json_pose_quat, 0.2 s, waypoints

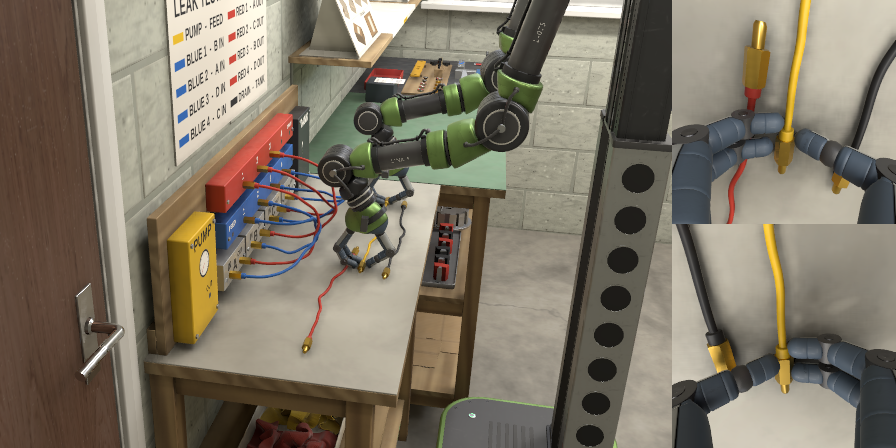R 429 -159 860, 6 0 -100, 100 2 6, 7, tips 0 -12 125, 12 11 129, -12 12 129. L 429 212 860, 6 0 -100, -100 -4 -6, 12, tips 0 17 128, 12 -9 131, -12 -16 131. Base. Camera 192 1701 1614, 18 -90 -40, -98 -20 2
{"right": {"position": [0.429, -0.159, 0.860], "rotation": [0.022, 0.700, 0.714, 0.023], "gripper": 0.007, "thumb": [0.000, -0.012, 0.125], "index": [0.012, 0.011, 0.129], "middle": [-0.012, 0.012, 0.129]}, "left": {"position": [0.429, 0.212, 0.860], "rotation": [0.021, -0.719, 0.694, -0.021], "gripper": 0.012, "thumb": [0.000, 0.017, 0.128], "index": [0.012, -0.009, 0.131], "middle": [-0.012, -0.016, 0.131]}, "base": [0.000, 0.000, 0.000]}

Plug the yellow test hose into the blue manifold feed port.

{"right": {"position": [0.430, -0.158, 0.871], "rotation": [0.025, 0.700, 0.714, 0.025], "gripper": 0.000, "thumb": [0.000, -0.003, 0.122], "index": [0.012, 0.004, 0.125], "middle": [-0.012, 0.003, 0.125]}, "left": {"position": [0.429, 0.212, 0.870], "rotation": [0.025, -0.719, 0.694, -0.024], "gripper": 0.011, "thumb": [0.000, 0.018, 0.130], "index": [0.012, -0.006, 0.131], "middle": [-0.012, -0.015, 0.131]}}
